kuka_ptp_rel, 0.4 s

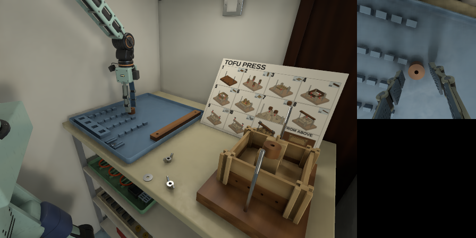R joints -58 52 -18 86 20 45 70, 424 403 47, 0 0 -100, 62 79 0, 56. Torso joints 405. Base. Camera 232 -384 382, 45 77 -46, 87 -49 2

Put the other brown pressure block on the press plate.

PTP_REL {A1 0.23, A2 1.26, A3 0.36, A4 -0.38, A5 0.28, A6 -0.91, A7 -0.13}
